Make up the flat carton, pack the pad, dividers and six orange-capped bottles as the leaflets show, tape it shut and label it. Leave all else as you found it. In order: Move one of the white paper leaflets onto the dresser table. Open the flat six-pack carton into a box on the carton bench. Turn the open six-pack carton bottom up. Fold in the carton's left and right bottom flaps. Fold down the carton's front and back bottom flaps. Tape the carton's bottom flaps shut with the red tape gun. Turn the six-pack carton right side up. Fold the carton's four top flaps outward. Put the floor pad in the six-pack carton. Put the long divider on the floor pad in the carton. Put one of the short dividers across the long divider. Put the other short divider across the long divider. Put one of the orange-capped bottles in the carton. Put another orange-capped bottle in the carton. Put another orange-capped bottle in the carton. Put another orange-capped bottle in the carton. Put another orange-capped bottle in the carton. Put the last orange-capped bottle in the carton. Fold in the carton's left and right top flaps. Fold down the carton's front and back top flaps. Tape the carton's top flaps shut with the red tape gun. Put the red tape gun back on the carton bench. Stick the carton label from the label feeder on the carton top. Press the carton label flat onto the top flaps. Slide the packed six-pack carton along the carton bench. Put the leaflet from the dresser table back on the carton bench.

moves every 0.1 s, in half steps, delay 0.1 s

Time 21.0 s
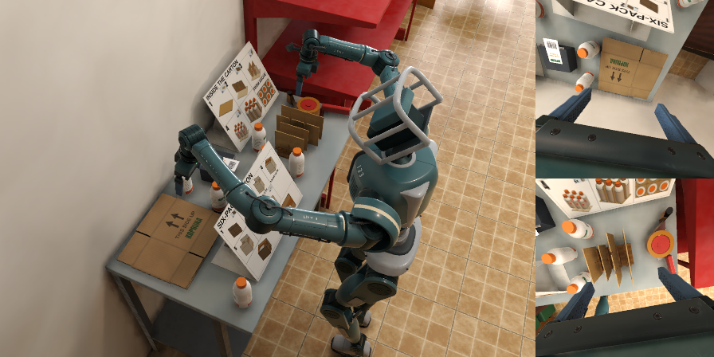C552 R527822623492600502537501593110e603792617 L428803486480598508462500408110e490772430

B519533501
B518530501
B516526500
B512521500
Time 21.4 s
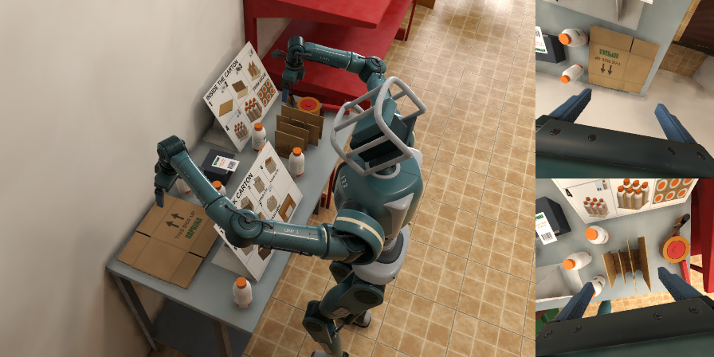C552 R514822614492600503537501593110e590792608 L416803476480598508462500408110e478772421

B508515500
B504508501
hold
hold
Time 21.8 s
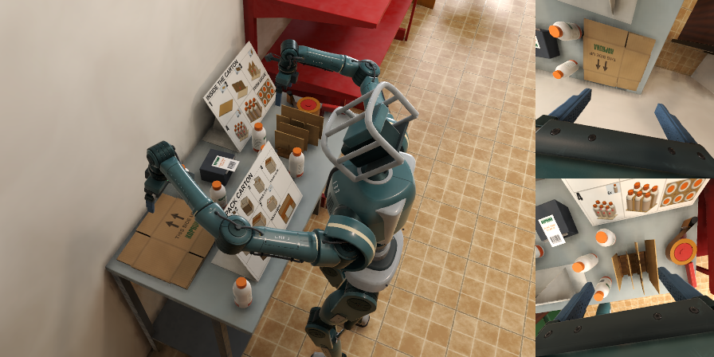C552 R510822610492600503537501593110e586792605 L412803472481598508462500408110e474772418

hold
hold
hold
hold
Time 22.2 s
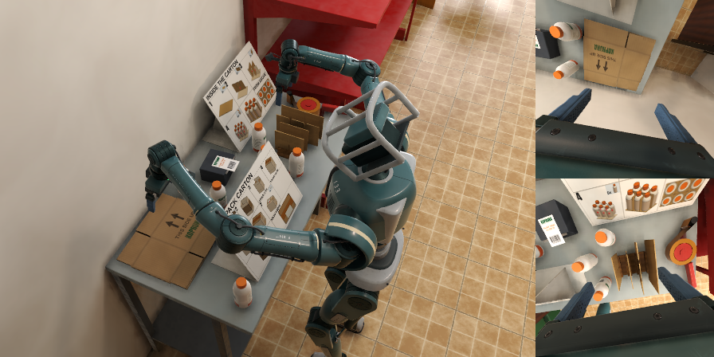C552 R511822611492600502537501593110e587792605 L412803473480598508462500408110e474772418

hold
L517508510497486497495
L532514519492474492490
L541518526490468491500
L540516524490468491495
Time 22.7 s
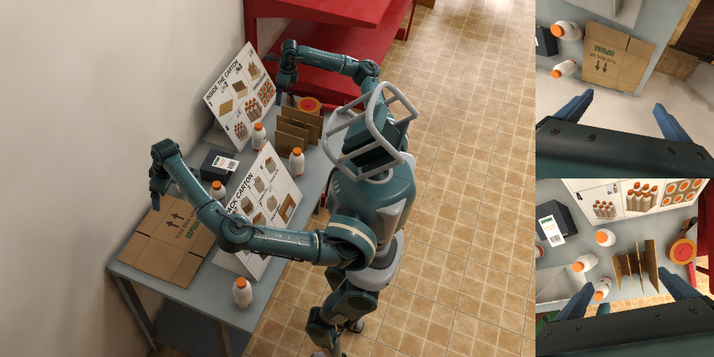C552 R511822611492600502537501593110e586792605 L417805475483598503473498404100e474772421

L542516524490468491500
L540516524490468491495
L541516526492468490500
L541516526492468490495
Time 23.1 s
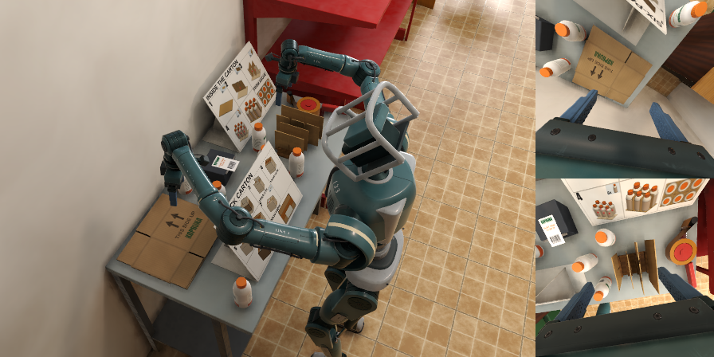C552 R511822611492600503537501593110e586792605 L425809480490599492497492400090e474772427

L541516526490468491500
L542516528490468491495e506496534
L542516528492468490500e509490533
L542516528492468490495e511488532
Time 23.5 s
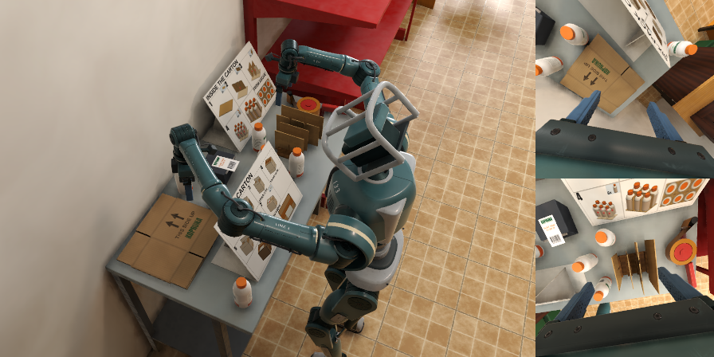C552 R511822611492600502537501593110e586792605 L434812486499599484520484403080e475772434

L541518526490468491500
L541516526490470491495e512492534
L541516526492470490500
L542514528492468492494
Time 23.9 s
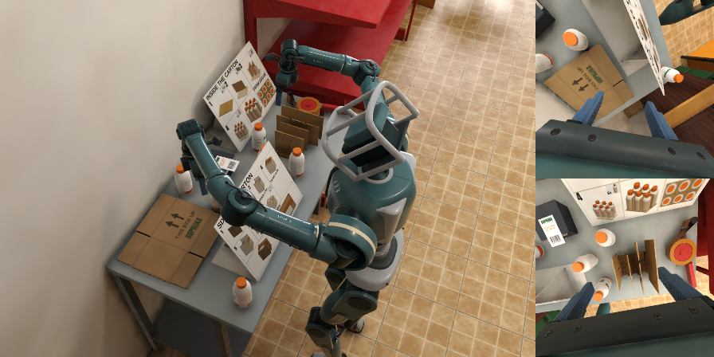C552 R511822611492600502537501593110e586792605 L443816492510597478540476412070e477770441

L542514528492468490500
L543514530490468491495e509506533
L543514530490468491500
L543516530490468491495
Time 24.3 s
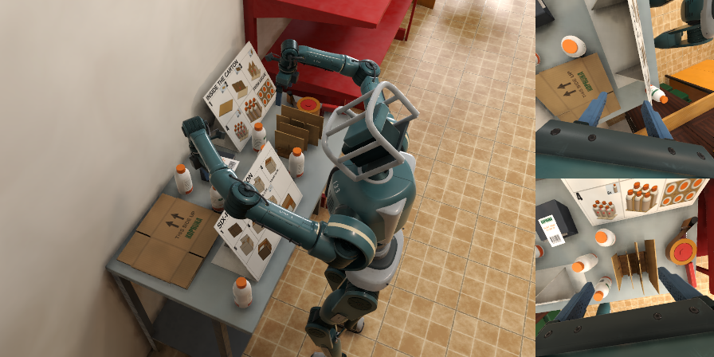C552 R511822611492600502537501593110e586792605 L452819498521594475558467425059e479772448

L542516528492468490500
L540514529492468490495
L540514529492468492500
L541514531491468493495
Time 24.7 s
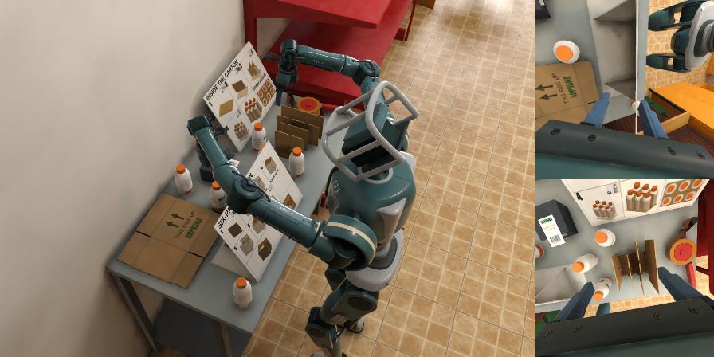C552 R511822611492600502537501593110e586792605 L461822504533591475571459443049e480776452

L541514531490468491500
L538514530492470490500
L525510518495482493500
L509502505
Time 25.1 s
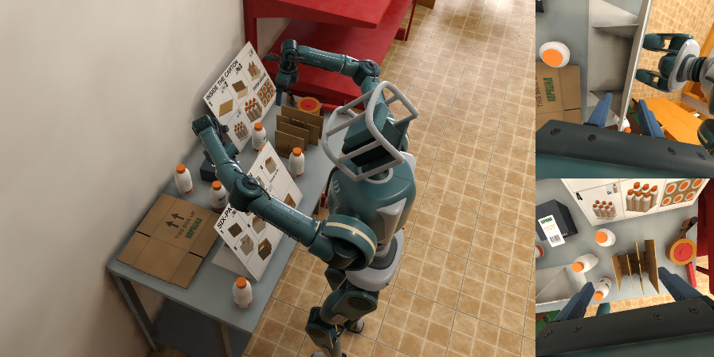C552 R511822611492600502537501593110e586792605 L469825510544587478579451463044e480779456

hold
hold
L507516497500500500503
L517534493501500502495
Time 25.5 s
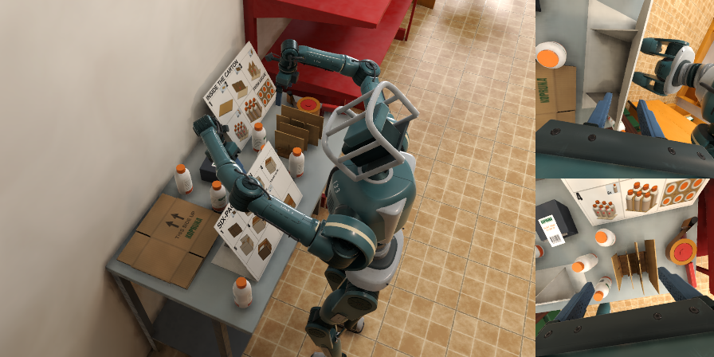C552 R511822611492600502537501593110e586792605 L471826510544587478579451464046e480779455

L520540490
L519536488500500500495
L520538490
L521540489500500500497e492506480
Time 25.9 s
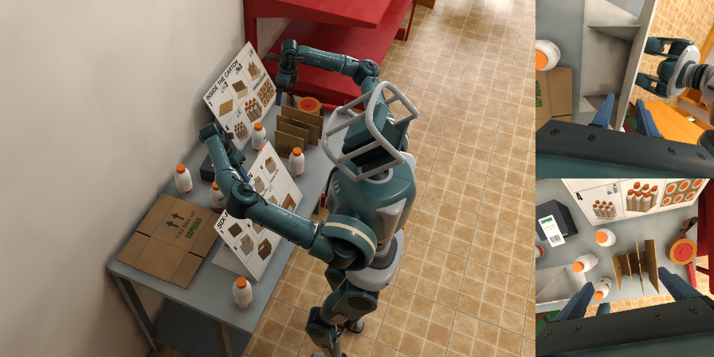C552 R511822611492600502537501593110e586792605 L475834508544587478579451464036e477781450

L521540489
L518534490
L511522495
hold
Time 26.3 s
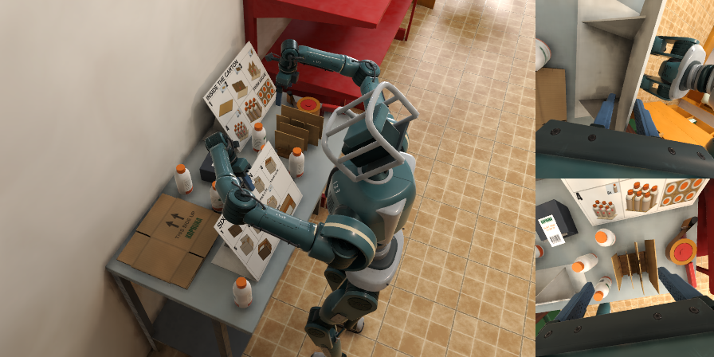C552 R511822611492600502537501593110e586792605 L478841506544587478579451463033e476783447

L500500500
hold
L500500500500500500467
L499500498
L499502498
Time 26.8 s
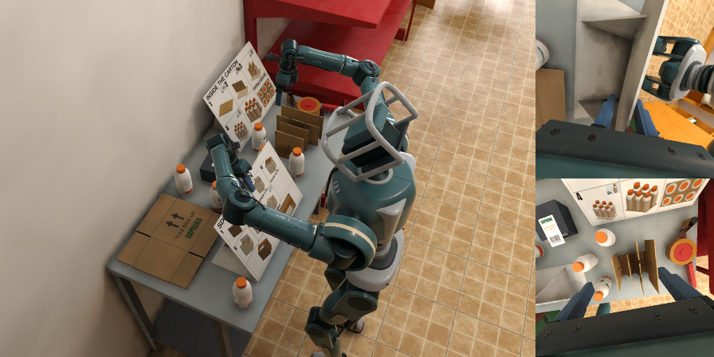C552 R511822611492600502537501593110e586792605 L478841506544587478579451464023e476783447

hold
hold
hold
hold
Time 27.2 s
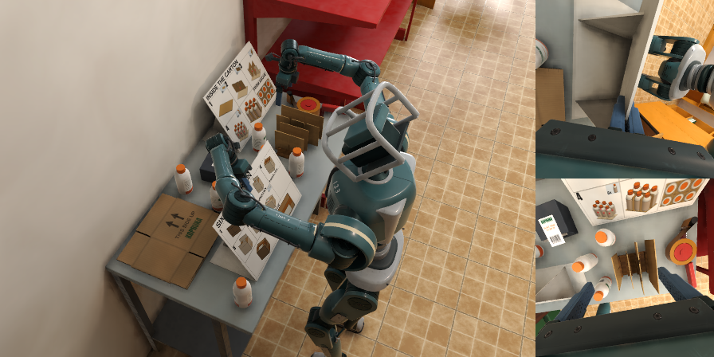C552 R511822611492600502537501593110e586792605 L478841506545587478579450464003e476783447

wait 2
L500500500
L498496501
L498490501
L498486501
L502486499
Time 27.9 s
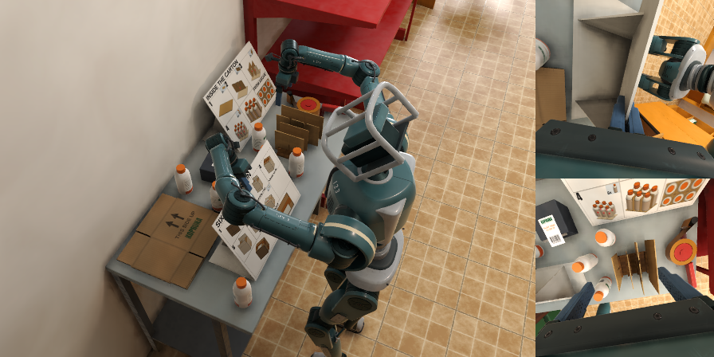C552 R511822611492600502537501593110e586792605 L478840506543588479580452463003e476782447

L501486497501498497500
L499484498
L498484501
L501486502
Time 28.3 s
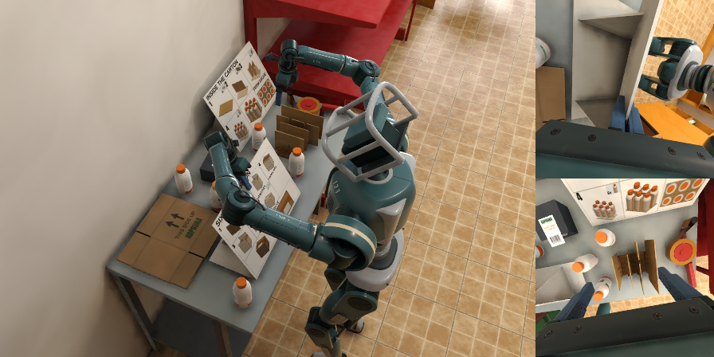C552 R511822611492600502537501593110e586792605 L478837505544587480580451464003e476781446

L501486502
L500486500
L500486500
L502486499
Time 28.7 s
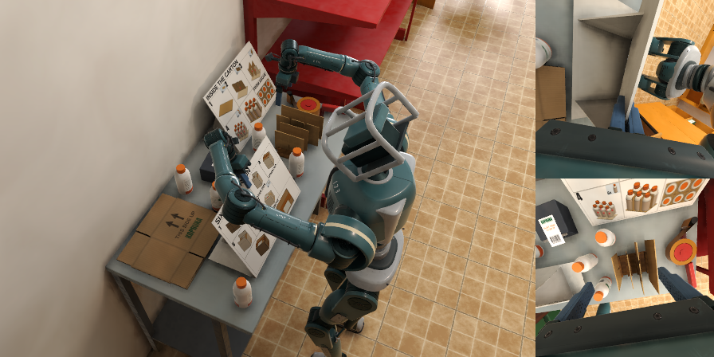C552 R511822611492600502537501593110e586792605 L478835506544587479579451464003e476780446

L500486500
L499486498
hold
L500496500
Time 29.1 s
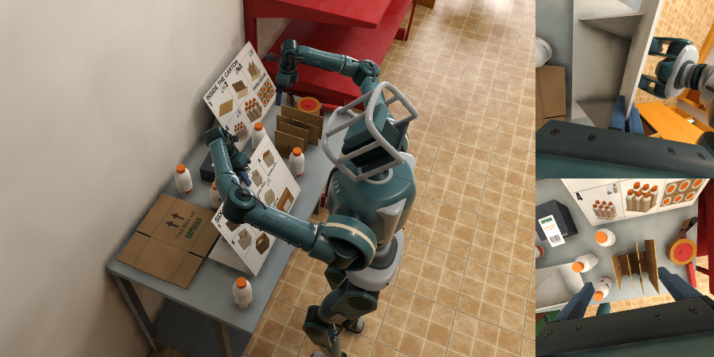C552 R511822611492600502537501593110e586792605 L478832505544587480580451464003e476779446

hold
hold
hold
B495500500
B483501500
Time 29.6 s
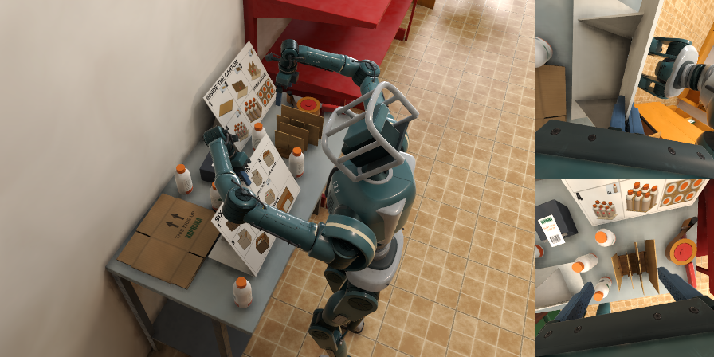C552 R511822611492600502537501593110e587792605 L478833506544587479579451464003e477779446

B469502499
B457504499
B447505499
B440505499
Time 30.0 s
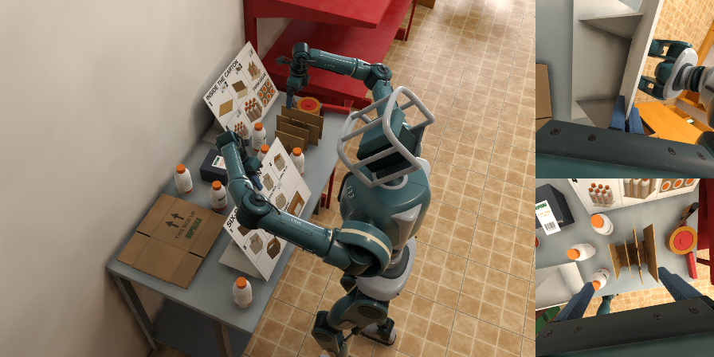C552 R526822603492600502537501593110e602792597 L493833498544587479579451464003e492779438

B437505499
B438505499
B441504499
B448504499
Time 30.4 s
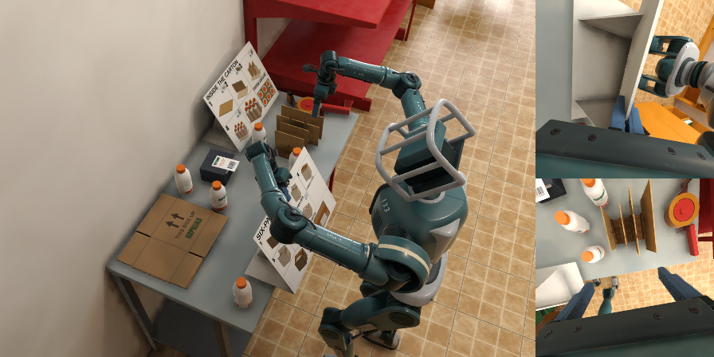C552 R551822591492600503537501593110e626792585 L518832486544587479579451463003e515779426

B458503499
B469503499
B482501500
B494502500
